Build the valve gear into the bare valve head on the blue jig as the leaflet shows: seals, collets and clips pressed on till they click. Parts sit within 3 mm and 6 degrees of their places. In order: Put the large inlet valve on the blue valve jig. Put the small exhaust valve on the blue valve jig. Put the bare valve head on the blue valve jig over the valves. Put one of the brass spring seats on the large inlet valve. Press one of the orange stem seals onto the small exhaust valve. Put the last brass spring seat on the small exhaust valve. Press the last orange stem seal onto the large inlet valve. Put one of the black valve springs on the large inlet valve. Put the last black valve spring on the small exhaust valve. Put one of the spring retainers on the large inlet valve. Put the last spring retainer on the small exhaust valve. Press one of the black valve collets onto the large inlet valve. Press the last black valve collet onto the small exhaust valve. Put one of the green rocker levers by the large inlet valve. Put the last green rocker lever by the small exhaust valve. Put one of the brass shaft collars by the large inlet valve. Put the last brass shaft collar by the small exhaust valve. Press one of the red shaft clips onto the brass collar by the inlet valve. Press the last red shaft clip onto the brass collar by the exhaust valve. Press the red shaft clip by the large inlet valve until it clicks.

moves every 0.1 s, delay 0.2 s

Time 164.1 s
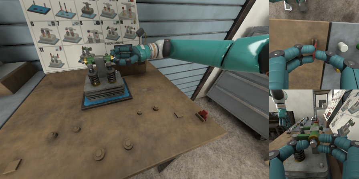C540 R479535327408506462462501592017t500481630i512516630m488514630e574516289 L424555245500600500405500469000t500509629i512493630m488493631e371486194 E483540

Rt500505497i500495497m500498499 L500498501
Rt500502499i500498499m500499500 L502493504
R500500500t500499500i500501500m500501500 L505486510
Rt500498500i500502500m500502500 L509479519
Rt500496500i500504500m500504500 L512474527
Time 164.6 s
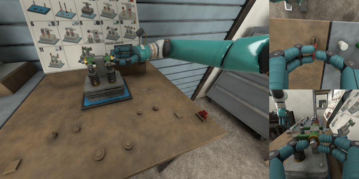C540 R479535327408506462462501592017t500481630i512517630m488514630e574517289 L425552247500600500405500469000t500509629i512493630m488493631e372486196 E483540

R504501502t500495500i500505500m500505500 L515472534500500499500
R510501502501500500500t500502500i500500501m500500501 L518473538
R522500501506500498500t500506499i500497500m500497500e521494500 L520475541
R533500498512499495500t500506500i500497500m500498500 L521476543501500499500
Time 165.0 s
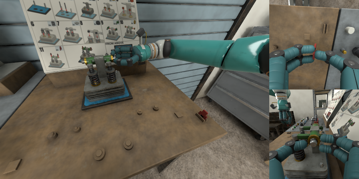C540 R480535328408507462462500592025t500477630i512521631m488518631e575516289 L431541261501600500405501469000t500509629i512493630m488493631e375487212 E483540

R540500492519497492500t500503499i500499499m500499499 L521477545
R542501485524495489500t500503499i500497499m500497499 L521479545501500499500
R542500480528493487500t500499500i500499500m500499500 L521481544e524489540
R540501477529491486500t500501499i500497499m500498499 L520483542501500499500e522479536
